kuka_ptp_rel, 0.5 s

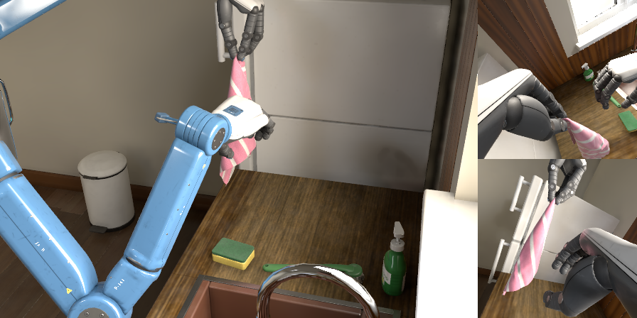R joints 18 34 17 124 71 -82 -1, 656 -331 305, 29 41 -86, 81 38 45, 50, tips 21 31 177, 30 102 178, 6 102 178, -18 103 173, -39 105 155. L joints 108 14 -86 80 99 -64 27, 748 -183 467, -13 -11 -99, -70 71 1, 0, tips 21 -56 178, 30 -75 179, 6 -70 179, -17 -70 173, -40 -73 155. Torso joints 484. Camera 105 -1440 1001, 38 77 -52, 88 -47 -4

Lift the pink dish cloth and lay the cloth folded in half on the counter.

R: GRIP(50.2)
L: GRIP(0.3)
